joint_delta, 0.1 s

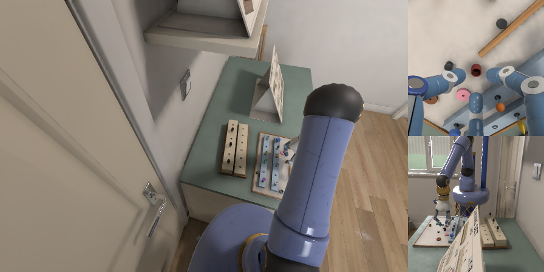R joints -3 45 -22 101 25 38 -139, 523 -113 55, 0 0 -100, -28 96 0, 29, tips 0 -23 146, 20 11 147, -20 11 147. Torso joints 587. Base. Camera 11 172 782, 57 17 -80, 28 -96 0

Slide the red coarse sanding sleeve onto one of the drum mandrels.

R492508489499516499552499t500500500i500500500m500500500 B500500500
